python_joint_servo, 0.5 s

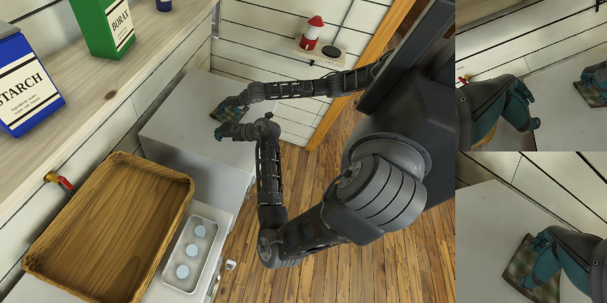R joints 26 34 -49 90 16 -55 45, 570 -186 33, 1 0 -100, 100 6 1, 66, tips 15 6 124, 21 87 125, 4 87 125, -13 88 121. L joints 8 15 -48 118 -21 -80 70, 455 15 149, 22 -21 -95, -95 -27 -17, 36, tips 15 -21 124, 21 -72 125, 4 -72 125, -12 -73 122. Torso joints 503. Base. Camera 188 552 860, 26 -53 -80, -83 -54 9
right.servo_j([0.454, 0.596, -0.859, 1.573, 0.280, -0.963, 0.781])
right.gripper.move(0.066)
right.move_thumb(0.015, 0.006, 0.124)
right.move_index(0.021, 0.087, 0.125)
right.move_middle(0.004, 0.087, 0.125)
right.move_ring(-0.013, 0.088, 0.121)
left.servo_j([0.134, 0.262, -0.837, 2.064, -0.366, -1.397, 1.216])
left.gripper.move(0.036)
left.move_thumb(0.015, -0.021, 0.124)
left.move_index(0.021, -0.072, 0.125)
left.move_middle(0.004, -0.072, 0.125)
left.move_ring(-0.012, -0.073, 0.122)
torso.move(0.503)
base.move(0.000, 0.000, 0.000)

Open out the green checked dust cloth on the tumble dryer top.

right.servo_j([0.449, 0.578, -0.840, 1.573, 0.243, -1.017, 0.842])
right.move_thumb(0.015, 0.006, 0.125)
right.move_middle(0.004, 0.087, 0.126)
left.move_ring(-0.012, -0.074, 0.122)
